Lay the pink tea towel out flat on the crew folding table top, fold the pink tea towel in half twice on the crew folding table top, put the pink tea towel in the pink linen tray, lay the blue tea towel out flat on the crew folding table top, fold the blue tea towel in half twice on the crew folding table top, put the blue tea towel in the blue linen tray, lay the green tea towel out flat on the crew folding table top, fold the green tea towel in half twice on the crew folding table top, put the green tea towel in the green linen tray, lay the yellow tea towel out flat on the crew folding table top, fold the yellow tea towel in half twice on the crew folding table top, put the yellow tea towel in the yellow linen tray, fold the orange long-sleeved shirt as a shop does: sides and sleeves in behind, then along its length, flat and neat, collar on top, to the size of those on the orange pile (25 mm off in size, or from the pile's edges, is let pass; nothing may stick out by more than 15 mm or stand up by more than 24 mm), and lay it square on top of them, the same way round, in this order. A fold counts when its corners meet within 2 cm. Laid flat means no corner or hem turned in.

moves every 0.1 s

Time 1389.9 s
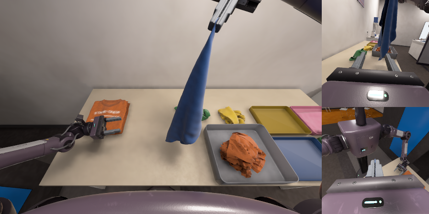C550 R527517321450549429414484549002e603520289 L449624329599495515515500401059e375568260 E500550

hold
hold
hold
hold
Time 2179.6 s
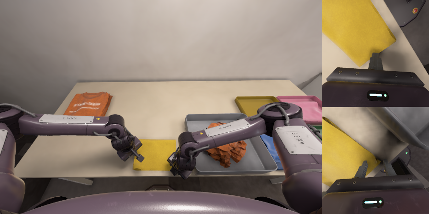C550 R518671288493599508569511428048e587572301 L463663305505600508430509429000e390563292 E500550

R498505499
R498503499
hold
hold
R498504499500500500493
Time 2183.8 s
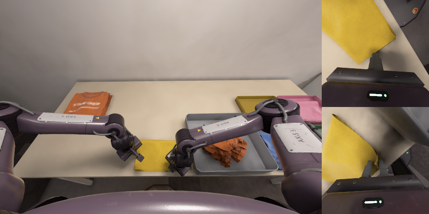C550 R516669290492599507569510429022e584570303 L463662305505600508430509429000e390562292 E500550

R503497494e513495494
R502493495e513493494
R501489497
R500485500500500499500
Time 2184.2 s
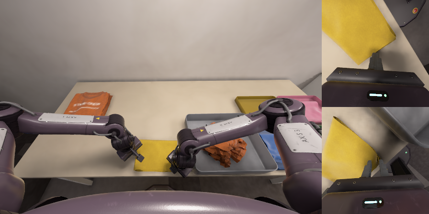C550 R517666289492599507569510429022e586569302 L463662305505600508430509429000e390562292 E500550

R499482503500500498500
R497483507499499497500
R496485510498499497500
R497490509
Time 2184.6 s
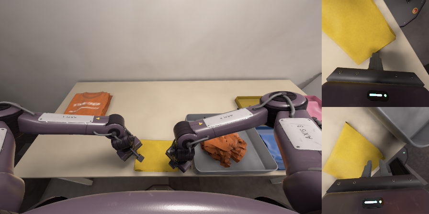C550 R517658293496600506570507429022e584564305 L463662305505600508430509429000e390562292 E500550

R498494507500500499500
R498498503500500499500
hold
hold
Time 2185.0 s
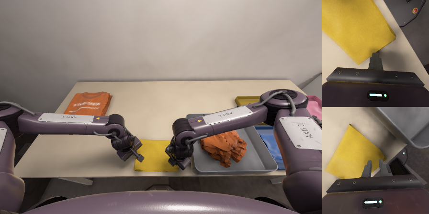C550 R516657294496600505570506429022e583563305 L463662305505600508430509429000e390562292 E500550

hold
B496501500
B484502500
B468503499
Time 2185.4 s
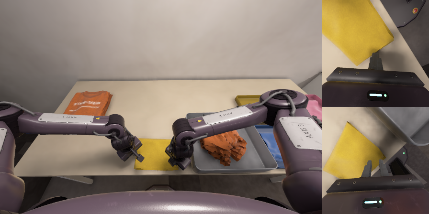C550 R516657293496600505570506429022e583563304 L463663304505600507430509429000e391562291 E500550

B455504499
B450505499
R499500498 B452504499
B461504499
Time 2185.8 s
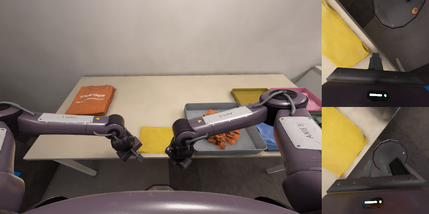C550 R516657295496600506570507429022e584563309 L463662306505600508430510429000e391562296 E500550

B475502499
hold
hold
hold
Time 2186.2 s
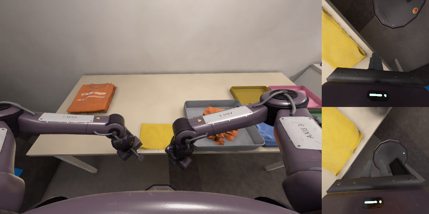C550 R516657294496600505570506429022e583563305 L463663305505600507430509429000e390562292 E500550

hold
hold
hold
hold
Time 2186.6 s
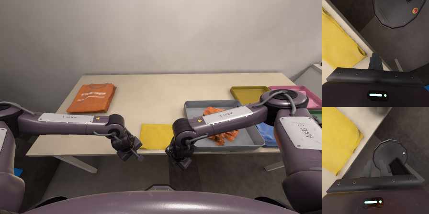C550 R516657294496600505570506429022e583563306 L463662305505600508430509429000e390562292 E500550

hold
hold
hold
L500501499500498499500
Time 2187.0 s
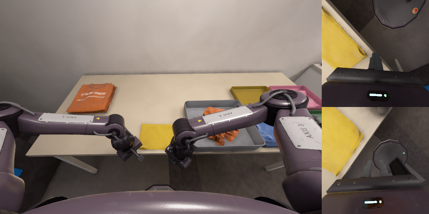C550 R516657294496600505570506429022e583563305 L463662305505600508430509429000e390562292 E500550

L502500498500496497500
L504500499500492495500
L505500499499488493500
L507499499499486492500
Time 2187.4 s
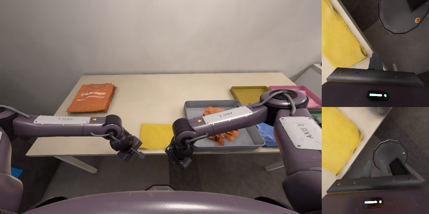C550 R516657294496600505570506429022e583563305 L465662305511599508440513421000e388563290 E500550

L508499500499485491500
L508499500499484491500
L508499499499484491500
L508499499499485491500
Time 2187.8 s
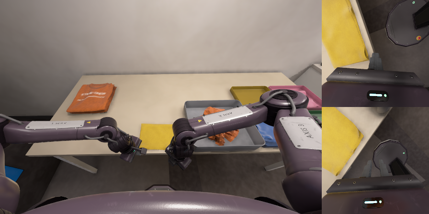C550 R516657294496600505570506429022e583563305 L470661305523597511465519408000e384565285 E500550

L508499499499485491500
L508499499499485491500
L508498500500485491500
L509499500500485491500
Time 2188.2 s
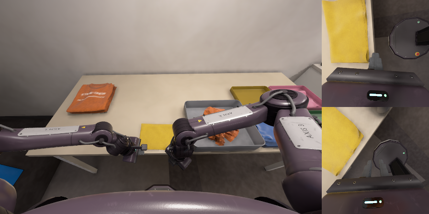C550 R516657294496600505570506429022e583563305 L474660305532594515486521403000e381567280 E500550

L510499500499485491500e502504501
L512501501499484491500e504505504
L514503501499484491500
L515503501499485491500
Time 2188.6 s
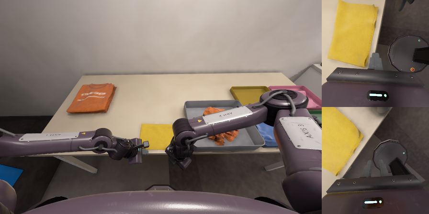C550 R516657294496600505570506429022e583563305 L480660306540589523516519403000e380569278 E500550

L516503501499485491500
L517503502500485491500
L517502502500485491500
L517502501499485491500
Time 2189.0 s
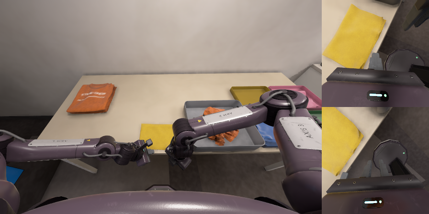C550 R516657294496600505570506429022e583563305 L488661307545583532540514409000e382575277 E500550

L517502501499485491500
L516502501499485491500
L515502502500485491500
L515502502500485492500e516518508
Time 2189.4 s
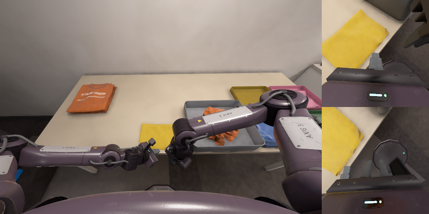C550 R516657294496600505570506429022e583563305 L496661309547578542561506421000e385582277 E500550

L513502501499486492500e516516508
L509502501500490494500
L505502500500495496500
L501502499500498498500
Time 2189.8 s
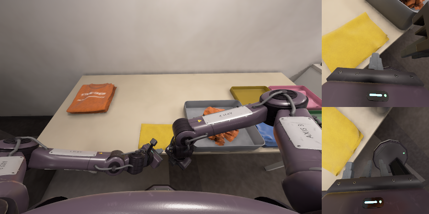C550 R516657294496600505570506429022e583563305 L500661309547574547571500430000e388586278 E500550

hold
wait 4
L500500498
hold
hold
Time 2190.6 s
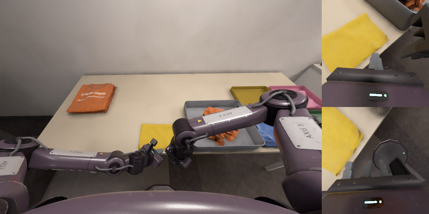C550 R516657294496600505570506429022e583563305 L500661309547574548571500430000e389587278 E500550

hold
R499500500501501501500
R501500501503502502503
R503501503506503504500
R505501504508504506497
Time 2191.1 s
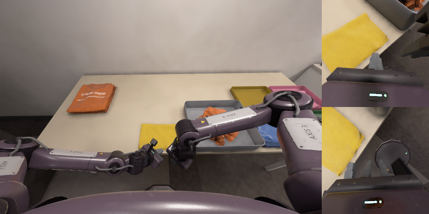C550 R517657295493599510568512428022e587563303 L500661309547574548571500430000e389587278 E500550

R506500505510504507500
R506500506510505507495
R506501506510505507500
R505501506510505507500
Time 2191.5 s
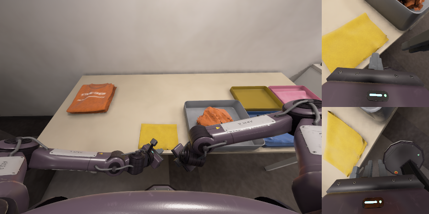C550 R520657298484595525560530426017e598564296 L500661309547574548571500430000e389587278 E500550

R505499506510505507500
R505499506510505508497
R504500508510505508507
R503500510511505508500e531502457
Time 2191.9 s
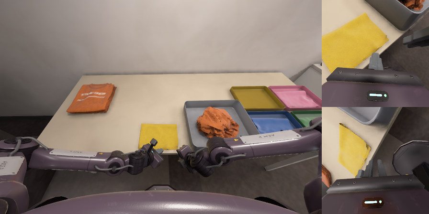C550 R523657301477589539552545427014e611565283 L500661309547574548571500430000e389586278 E500550

R501503515511506508500e523507462
R500506518511506507500e514510472
R500508521511505507500e507512481
R499509520510504507500e504514485
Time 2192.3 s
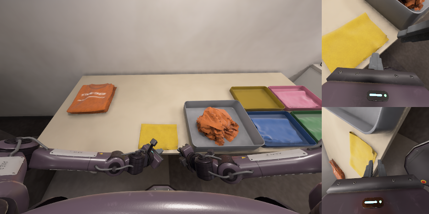C550 R524659309471578556538562432014e615572274 L500662309547574548571500430000e388587278 E500550

R498508517508503506500e503513487
R496508513506502504500e502511490
R495508510504501502500e500506494
R495507507
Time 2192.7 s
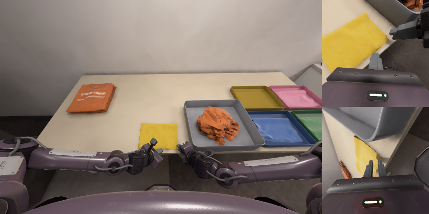C550 R524662315469571563532570436014e614578272 L500661309547574548571500430000e388586278 E500550

R496506504
R498505501
R498502500 L499501499
hold
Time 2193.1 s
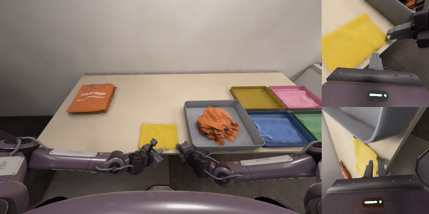C550 R523664316469571563532571437014e612579273 L500661309547574548571500430000e388587278 E500550

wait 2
R498502500
R498503500
R498504501
R497505503
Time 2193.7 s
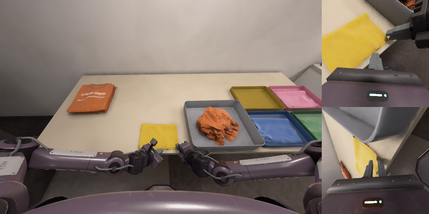C550 R523665317469571563532571437014e612579274 L500661309547574548571500430000e388586278 E500550

R497506504
R497506503
R497506503
R497506503
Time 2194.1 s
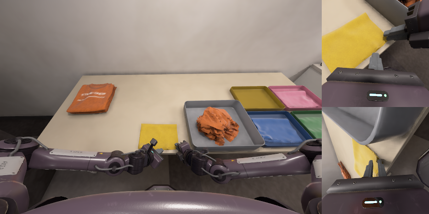C550 R522667319469571563532571437014e611581275 L500661309547574548571500430000e388586278 E500550

R497505502
R498504501
hold
hold
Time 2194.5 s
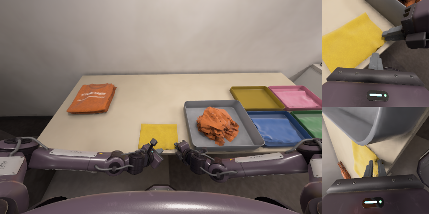C550 R521668320469571563531571437013e610581276 L500662309547574548571500430000e388587278 E500550

R499502500500500500505
hold
R499501501499500499514
R498501502497500498500
R498504500495500497500
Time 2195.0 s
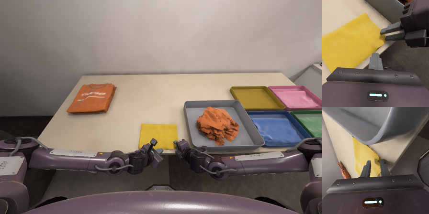C550 R521667321469572562532570436026e610581276 L500662310547574548571500430000e389587278 E500550

R498504500493500496500
R498504501490500495500
R498504500489500494500
R499505500488500494500
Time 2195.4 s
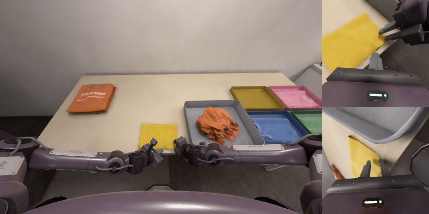C550 R520668321474581553536559428027e609579278 L500662309547574548571500430000e388587278 E500550

R499504500488500494500
R499504499487500493500
R499504499487500493500
R499504500488500494500
